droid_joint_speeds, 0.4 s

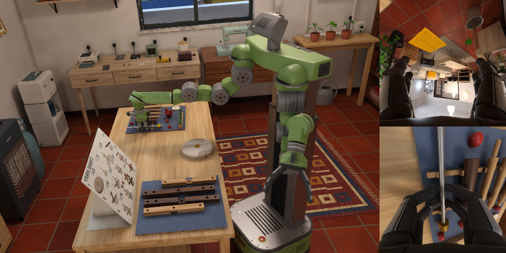R joints 27 47 38 8 124 112 -130, 587 -542 30, -15 -31 -94, -39 -85 35, 4, tips 18 -10 147, 18 10 146, -18 10 146, -18 -10 146. L joints 57 1 55 103 129 152 21, 395 575 245, 54 47 -70, -65 76 0, 126, tips 18 74 147, 18 -74 147, -18 -74 147, -18 74 147. Torso joints 615. Base. Camera 1011 1240 1032, -33 -80 -50, -91 42 -7

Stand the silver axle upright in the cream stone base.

[0.00, 0.00, 0.07, 0.11, -0.13, 0.24, -0.19, 1.00, 0.000, 0.000, 0.000, 0.000, 0.000, 0.000, 0.000, 0.000, 0.000, 0.000, 0.000, 0.000, 0.00, 0.01, 0.05, -0.04, -0.03, 0.04, -0.03, 0.00, 0.000, 0.000, 0.000, 0.000, 0.000, 0.000, 0.000, 0.000, 0.000, 0.000, 0.000, 0.000, -0.012, 0.000, 0.000, 0.000]
